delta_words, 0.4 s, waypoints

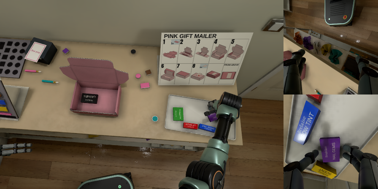R 379 976 250, 12 99 4, -33 0 94, 62, tips 0 -40 146, 12 39 147, -12 39 147. L -560 916 64, 46 89 8, -87 46 -15, 126, tips 0 75 145, 12 -74 147, -12 -74 147. Base. Camera 1004, 0 94 34, 100 0 0

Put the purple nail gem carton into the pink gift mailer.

R down 7 tipaway 0 open 1t500501500i500499500m500499500 L near 1t500500500i500500500m500500500 B500500500
